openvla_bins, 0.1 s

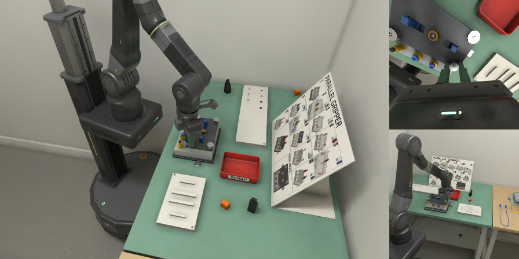R -20 41 980, 1 73 68, 40 62 -67, 22. Base. Camera 774, -1 -73 -68

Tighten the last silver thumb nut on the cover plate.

128 128 128 128 128 128 86 128 128 128
